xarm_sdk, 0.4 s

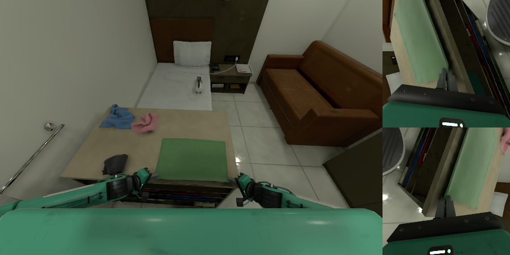R 345 -209 821, 54 40 -74, 59 44 67, 3. L 368 191 821, 49 -46 -74, -54 51 -67, 4. Base. Head 0 50. Camera 129 0 1506, 64 0 -77, 0 -100 0
right.set_servo_cartesian([345.5, -209.2, 821.1, 137.5, 0.1, 126.8])
right.set_gripper_position(21)
left.set_servo_cartesian([367.7, 191.0, 820.7, -138.0, 0.2, -133.5])
left.set_gripper_position(28)
base.move(0.0, 0.0, 0.0)
head.move(0.0, 50.0)

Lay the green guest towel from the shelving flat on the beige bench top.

right.set_servo_cartesian([342.7, -210.3, 820.1, 137.7, 0.1, 126.8])
right.set_gripper_position(2)
left.set_servo_cartesian([365.4, 191.8, 820.4, -138.1, 0.2, -133.5])
left.set_gripper_position(41)
base.move(0.0, 0.1, 0.0)
